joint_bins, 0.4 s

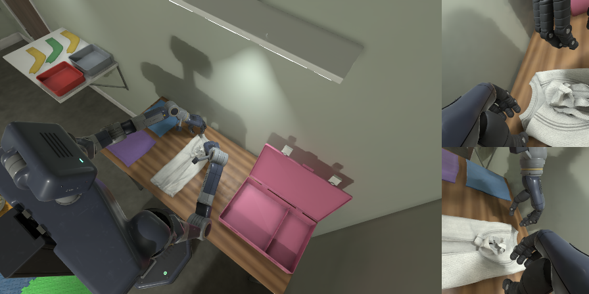R joints 18 30 -35 84 40 -73 -33, 538 -57 108, 4 6 -100, 62 78 7, 33, tips 15 23 124, 21 70 125, 4 71 125, -12 72 122, -28 73 109. L joints 23 52 -57 55 -118 55 146, 634 98 75, 2 -3 -100, -68 74 -4, 33, tips 15 -23 125, 21 -71 126, 4 -71 125, -12 -71 121, -28 -73 109. Torso joints 603. Base. Camera 106 -389 1161, 42 25 -87, 59 -80 6

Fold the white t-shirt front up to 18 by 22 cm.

101 167 134 61 133 154 132 88 128 128 128 128 128 128 128 128 128 128 128 128 128 128 128 126 127 128 123 128 124 125 89 128 128 128 128 128 128 128 128 128 128 128 128 128 128 128 128 128 128 128
